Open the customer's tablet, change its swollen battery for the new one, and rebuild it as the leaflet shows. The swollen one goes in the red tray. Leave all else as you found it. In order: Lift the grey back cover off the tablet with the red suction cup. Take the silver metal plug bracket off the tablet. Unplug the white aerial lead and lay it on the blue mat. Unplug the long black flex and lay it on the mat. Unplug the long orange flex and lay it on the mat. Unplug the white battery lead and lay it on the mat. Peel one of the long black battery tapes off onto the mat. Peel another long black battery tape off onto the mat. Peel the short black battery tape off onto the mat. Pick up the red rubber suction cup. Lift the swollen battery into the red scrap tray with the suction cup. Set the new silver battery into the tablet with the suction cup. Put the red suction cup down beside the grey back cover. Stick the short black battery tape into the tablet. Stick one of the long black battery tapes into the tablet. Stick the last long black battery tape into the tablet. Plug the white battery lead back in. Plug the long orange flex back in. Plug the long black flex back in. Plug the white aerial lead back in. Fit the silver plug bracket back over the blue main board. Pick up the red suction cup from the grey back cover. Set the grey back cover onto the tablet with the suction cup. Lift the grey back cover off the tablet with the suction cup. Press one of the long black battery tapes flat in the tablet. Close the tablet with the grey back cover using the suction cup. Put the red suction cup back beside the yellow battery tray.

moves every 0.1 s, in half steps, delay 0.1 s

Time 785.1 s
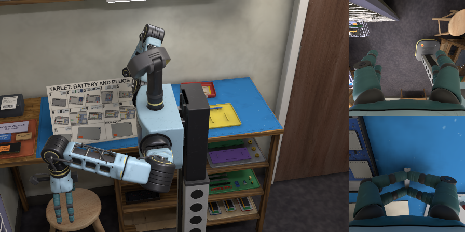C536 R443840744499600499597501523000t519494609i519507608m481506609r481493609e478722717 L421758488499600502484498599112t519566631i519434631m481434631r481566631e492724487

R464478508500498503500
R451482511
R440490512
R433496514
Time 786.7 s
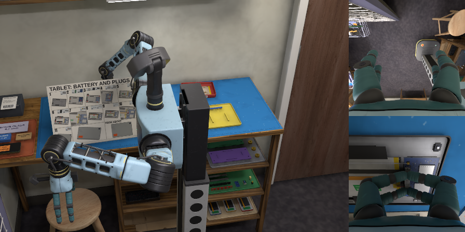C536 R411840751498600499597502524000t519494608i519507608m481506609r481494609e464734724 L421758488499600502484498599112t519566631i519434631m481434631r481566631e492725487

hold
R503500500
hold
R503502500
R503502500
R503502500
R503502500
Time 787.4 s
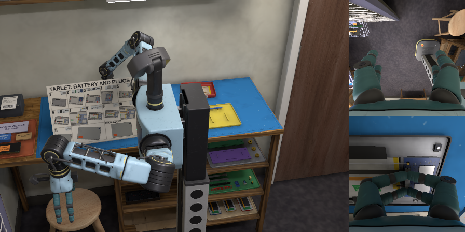C536 R411841751498600499597502524000t519494608i519507608m481506609r481494609e464735724 L421758488499600502484498599112t519566631i519434631m481434631r481566631e492724487

R503502500
hold
hold
hold
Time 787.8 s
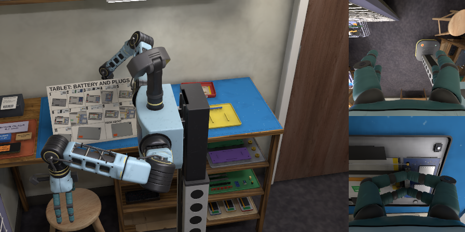C536 R411841751498600499597502524000t519494608i519507608m481506609r481494609e464735724 L421758488499600502484498599112t519566631i519434631m481434631r481566631e492724487

hold
Ri500495497
R503500500
hold
Rm500495496
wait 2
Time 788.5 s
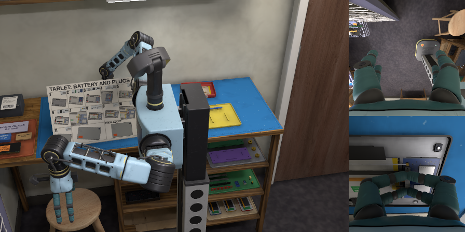C536 R411841751498600499597502524000t519494608i519506608m481506608r481494609e464735724 L421758488499600502484498599112t519566631i519434631m481434631r481566631e492724487

R503500500
hold
R501502498
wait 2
R503500500
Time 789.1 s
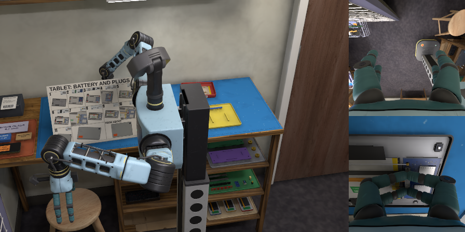C536 R411842751498600499597502524000t519494608i519506608m481506608r481494609e464735724 L421758488499600502484498599112t519566631i519434631m481434631r481566631e492725487

R503502500
hold
hold
R503498500m500495497r500505497
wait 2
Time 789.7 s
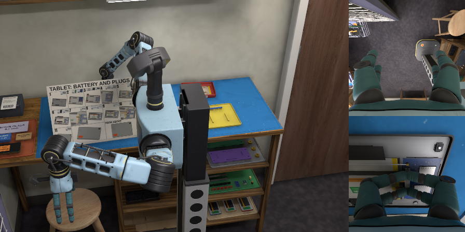C536 R411842751498600499597502524000t519494609i519506608m481506608r481494609e464735724 L421758488500600502484498599112t519566631i519434631m481434631r481566631e492725487

Rt500503498
hold
Ri500495497
hold
R503500500
R503502500
hold
R503504500
hold
R503502500
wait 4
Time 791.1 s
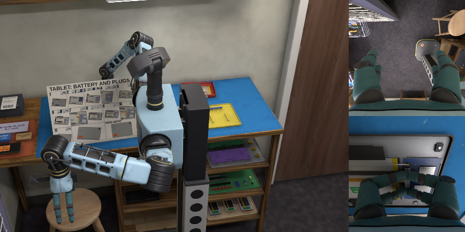C536 R411842751498600499597502524000t519494609i519506608m481506608r481494609e464735725 L421758487499600502484498599112t519566631i519434631m481434631r481566631e492725487

hold
R502504501
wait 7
R502502501
hold
hold
hold
R502500501
hold
hold
R503498500
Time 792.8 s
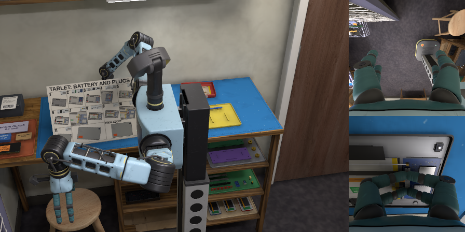C536 R411842751498600499597502524000t519494609i519506608m481506608r481494609e464735725 L421758487499600502484498599112t519566631i519434631m481434631r481566631e492724487

hold
hold
hold
hold
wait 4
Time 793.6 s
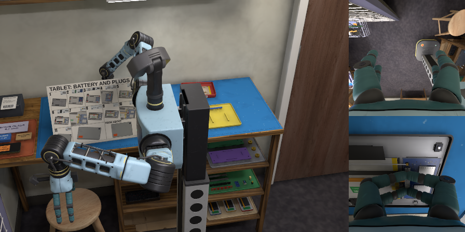C536 R411842751498600499597502524000t519494609i519506608m481506609r481494609e464735724 L421758488499600502484498599112t519566631i519434631m481434631r481566631e492724487

hold
R500500500
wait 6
R501502498
hold
hold
hold
hold
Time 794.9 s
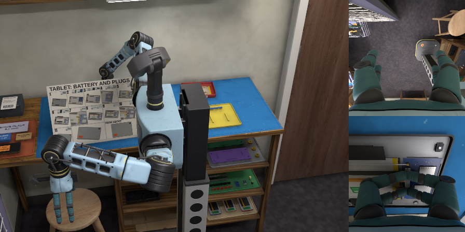C536 R411842751498600499597502524000t519494609i519506608m481506609r481494609e464735725 L421758488499600502484498599112t519566631i519434631m481434631r481566631e492724487

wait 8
R503500500
hold
hold
hold
hold
hold
hold
hold
R501498498
hold
hold
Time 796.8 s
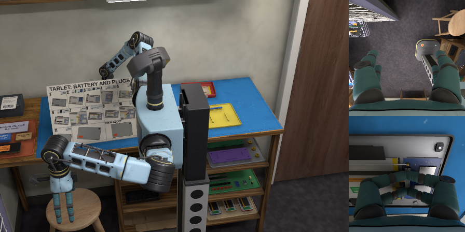C536 R411842751498600499597502524000t519494609i519506608m481506609r481494609e464735724 L421758488499600502484498599112t519566631i519434631m481434631r481566631e492725487

hold
hold
R502500501
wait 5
R503502500
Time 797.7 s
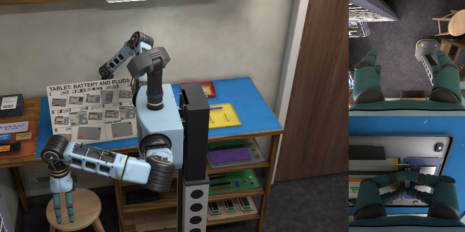C536 R411842751498600499597502524000t519494609i519506608m481506609r481494609e464735724 L421758488499600502484498599112t519566631i519434631m481434631r481566631e492724487

hold
hold
hold
R503502500
hold
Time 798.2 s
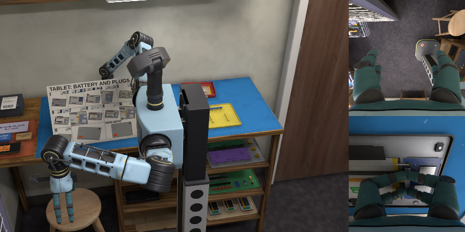C536 R411842751498600499597502524000t519494609i519506608m481506608r481494608e464735725 L421758488499600502484498599112t519566631i519434631m481434631r481566631e492724487

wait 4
Ri500496498m500496497r500504497
Rt500499499i500500499m500500498r500501498
Rt500496500i500504500m500504500r500496500
Rt500495501i500506501m500506501r500495501
R500500500t500494501r500495501
Ri500505503m500503501r500495502
Rt500496502r500495502
